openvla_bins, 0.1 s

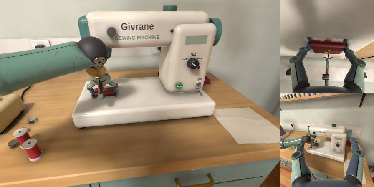R 180 -162 87, -44 -36 82, 90 -23 38, 83, tips 0 -50 96, 0 49 97. L -116 -6 462, -7 47 88, -99 7 -11, 59, tips 0 36 97, 0 -34 97. Camera 298, 0 -86 -51

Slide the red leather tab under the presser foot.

128 128 128 128 128 128 255 128 128 128 128 128 128 128 128 128 128 128 128 136 128 136 129 128 118 131
